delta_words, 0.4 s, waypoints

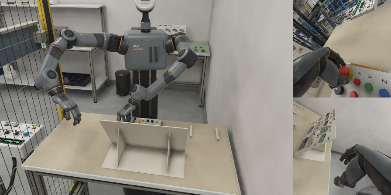R -358 596 942, 0 100 0, 80 0 -60, 51, tips 16 13 124, 27 81 125, 6 81 125, -13 40 66. L -140 798 1215, 0 100 0, 79 0 61, 30, tips 19 -22 124, 25 -69 125, 6 -69 125, -14 -43 56. Camera 863, 0 45 89, 100 0 0

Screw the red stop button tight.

R right 0t500501500i500499500m500500500r500500500 L right 1 down 1 near 2 cw 18 close 15t496488497i499507498m500505499r500500500
